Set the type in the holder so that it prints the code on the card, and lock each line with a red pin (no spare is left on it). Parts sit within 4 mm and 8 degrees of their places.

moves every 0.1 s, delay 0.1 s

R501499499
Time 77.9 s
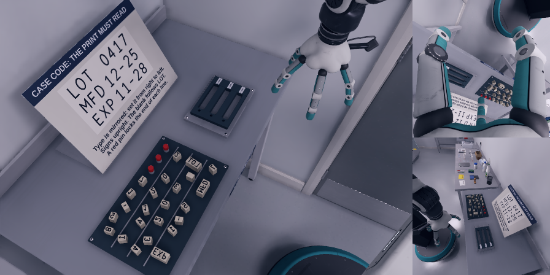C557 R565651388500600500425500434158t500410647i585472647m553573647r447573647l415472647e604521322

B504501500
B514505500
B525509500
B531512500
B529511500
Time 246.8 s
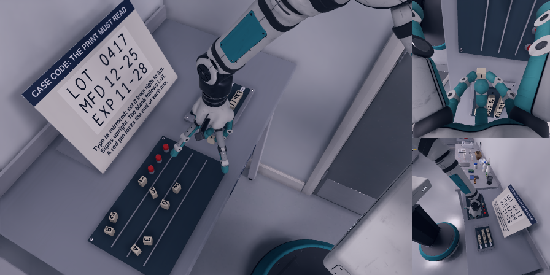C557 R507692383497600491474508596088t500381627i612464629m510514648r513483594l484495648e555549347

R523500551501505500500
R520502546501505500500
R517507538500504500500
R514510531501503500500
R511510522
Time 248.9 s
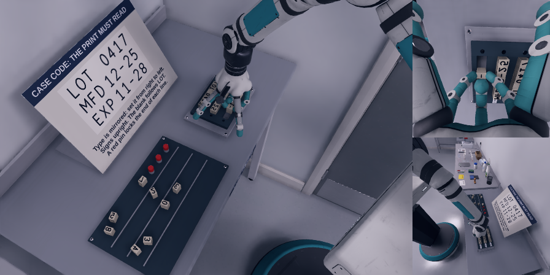C557 R519702412496600492482507598088t500381627i612464629m510514648r513483594l485494648e561562364

hold
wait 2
Rm504506500l493498500
Rm505507500l492497500
Rl492497500
Rl496499500
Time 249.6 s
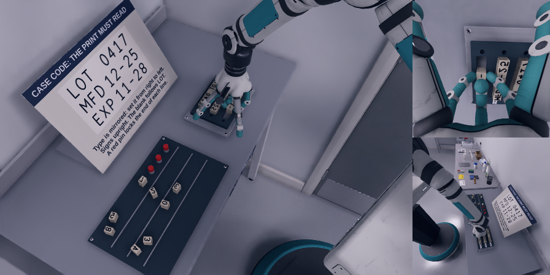C557 R519703412496600492482507598092t500381627i612464629m513517647r513483594l479492647e561562364

Rl501501500
Rm501502502l503501500
Rm500500502
Rm498497502
hold
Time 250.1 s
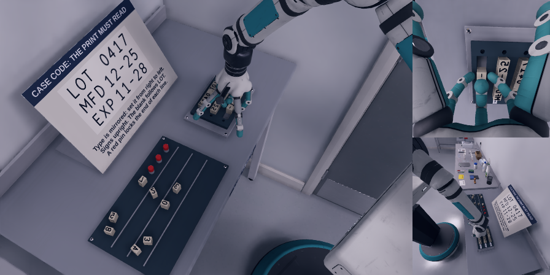C557 R519703412496600492482507598091t500381627i612464629m513517648r513483594l480493647e561562364

hold
Rm500500499
Rm501502499
R502498499m502502499l499500500
R502494500m501502499
R501489500l499500499
R499483498500498500500
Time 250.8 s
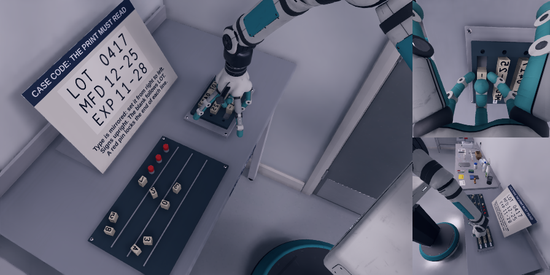C557 R520701412496600492482507598091t500381627i612464629m513517647r513483594l480493647e561561363

R497480495500495500500m501501500
R492482488500488500500
R486486479500479500500
R479491468500468500500
R473494460500460500500
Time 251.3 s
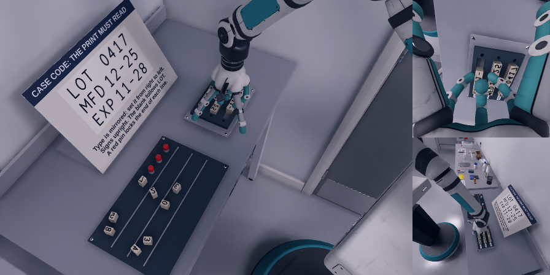C557 R513693403499600492453507588092t500381627i612464629m513518647r513483594l479493646e559555356

R469497456500455500500
R466498455500452500500
R466500455500451500500
R466500455499452500500
R467499455499452500500
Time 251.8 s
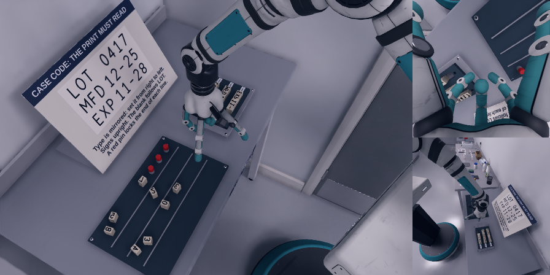C557 R497693382506600494404507528092t500381627i612464629m513518647r513483594l479493646e547554343

R468499455500452501500
R468499455500453501500
R469499457500454500500
R470501460499457500500
R473503464499461500500
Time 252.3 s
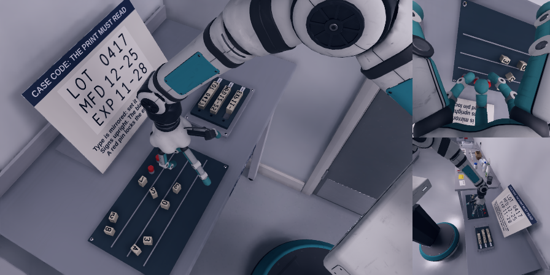C557 R479693358509600500418508444092t500381627i612464629m513518647r513483594l479493646e537557329

R477505470500467501500
R482508475500474501500
R488509482500482500500
R493508488500488500500
R496506494500493501500
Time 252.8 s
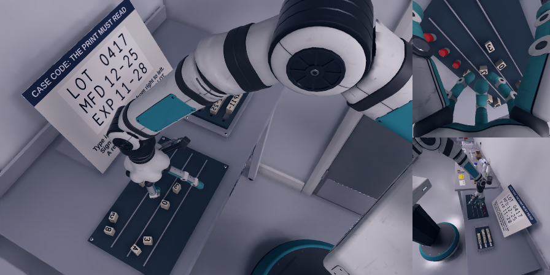C557 R468697345509600504455508411092t500381627i612464629m513518647r513483594l479493646e532562322

R499503497
R501501499
R501500500
hold
hold
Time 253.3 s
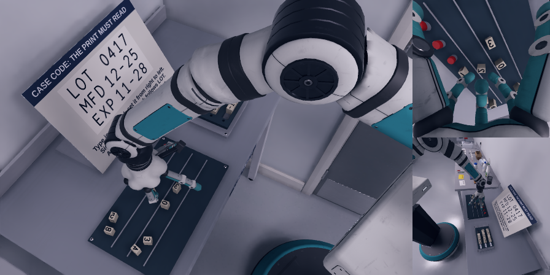C557 R467699344508600505459507409092t500381627i612464629m513518647r513483594l479493646e531563321

hold
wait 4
R502503500500499500500
R502508499
R501510499
R500509500
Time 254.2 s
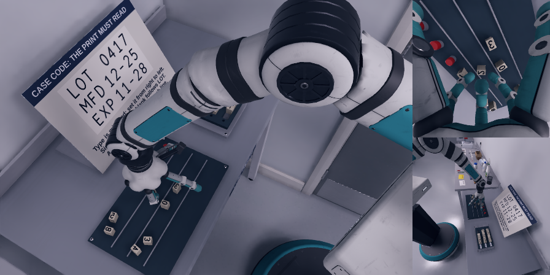C557 R467702344508600505460507409092t500381627i612464629m513518647r513483594l479493646e530565322

R502507500
R502504500
R502501500
hold
hold
